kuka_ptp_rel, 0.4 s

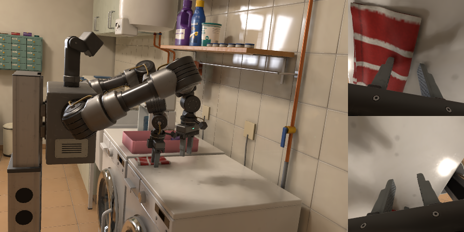R joints 123 22 -115 107 -70 26 48, 504 -168 973, 0 0 -100, -82 -58 0, 41. L joints 115 -4 -118 107 -61 18 16, 436 25 865, 0 11 -99, -4 -99 -11, 45. Torso joints 637. Base. Camera -46 -1429 1375, 35 92 -18, 94 -34 8

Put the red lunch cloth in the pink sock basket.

R: PTP_REL {A1 0.01, A2 0.04, A3 0.01, A4 0.05, A5 0.00, A6 -0.01, A7 0.01}
L: PTP_REL {A1 0.05, A2 0.33, A3 -0.06, A4 0.54, A5 -0.03, A6 -0.40, A7 0.14}
L: GRIP(36.7)
